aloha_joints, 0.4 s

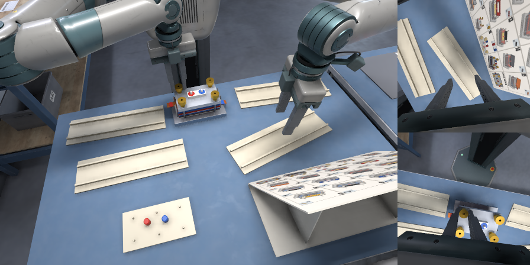R joints 93 11 -88 137 -86 90 110, 331 2 115, 0 0 -100, -26 97 0, 27. L joints 92 60 -86 123 -86 95 -26, 498 312 129, 0 0 -100, 100 2 0, 68. Torso joints 654. Base. Camera 861 98 603, -57 -4 -82, 0 100 -5
[1.610, 1.047, -1.497, 2.144, -1.500, 1.651, -0.454, 0.53, 1.624, 0.200, -1.530, 2.387, -1.498, 1.568, 1.922, 0.21, 0.654, 0.000, 0.000, 0.000]

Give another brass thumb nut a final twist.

[1.610, 1.047, -1.498, 2.144, -1.500, 1.651, -0.453, 0.53, 1.633, 0.205, -1.534, 2.387, -1.493, 1.560, 2.301, 0.16, 0.654, 0.000, 0.000, 0.000]
